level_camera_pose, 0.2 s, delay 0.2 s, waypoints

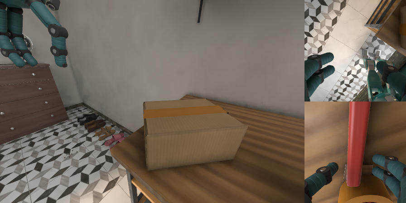R 704 233 90, 4 99 9, -58 -5 81, 55, tips 0 -36 146, 12 36 147, -12 35 147. L -229 7 234, 0 100 0, 99 0 -14, 68, tips 0 43 146, 12 -42 146, -12 -41 147. Base. Head 8 24. Camera 269, 0 41 91, 100 0 0
R676558272504599509442495581055t500500500i500500500m500500500 L443502309500600500599500486068t500500500i500500500m500500500 B500500500 E500500

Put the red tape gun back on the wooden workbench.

R676552272503599510442494581055t500499500 Li500500499m500499500 E496498
